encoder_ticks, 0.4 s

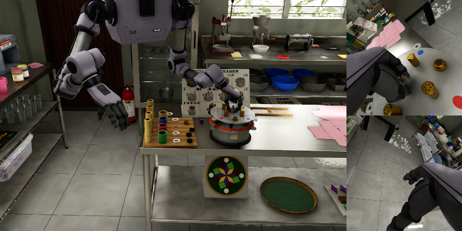R joints 11 30 122 48 -92 -12, 480 -311 333, 0 0 -100, 82 57 0, 96, tips 15 -12 123, 26 105 124, 5 106 125, -16 106 122, -40 102 103. L joints -26 7 120 -28 -76 68, 300 384 159, 4 0 -100, -49 -87 -2, 16, tips 15 -32 123, 22 -63 125, 5 -63 124, -12 -43 56, -28 -39 51. Torso joints 625. Base. Camera 1425 -582 806, -79 43 -43, 48 88 0
2179,2391,3439,2592,999,1916,96,15,-12,123,26,105,124,5,106,125,-16,106,122,-40,102,103,1754,2128,3409,1730,1185,2824,16,15,-32,123,22,-63,125,5,-63,124,-12,-43,56,-28,-39,51,625,0,0,2048

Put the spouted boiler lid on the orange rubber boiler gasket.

2179,2390,3438,2592,999,1916,96,15,-12,123,26,105,124,5,106,125,-16,106,122,-40,102,103,1754,2115,3387,1718,1209,2830,1,18,-57,113,21,-50,120,5,-50,119,-12,-43,56,-27,-39,51,626,0,0,2048
